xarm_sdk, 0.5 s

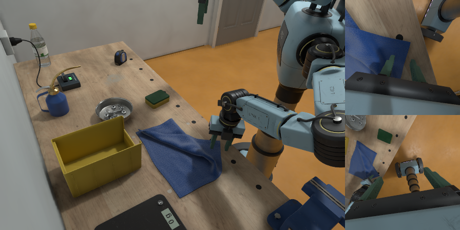R 419 48 1253, 0 0 -100, 0 -100 0, 110. L 271 361 908, 7 0 -100, -99 -13 -7, 42. Camera 330 1015 1582, 14 -75 -65, -97 -22 5
right.set_servo_cartesian([418.6, 48.1, 1253.1, -180.0, 0.0, 0.0])
right.set_gripper_position(850)
left.set_servo_cartesian([271.2, 361.3, 907.7, -176.0, -0.7, -82.7])
left.set_gripper_position(323)

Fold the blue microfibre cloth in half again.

right.set_servo_cartesian([418.6, 48.0, 1253.0, -180.0, 0.0, 0.0])
left.set_servo_cartesian([270.0, 361.9, 894.0, -176.0, -0.7, -82.8])
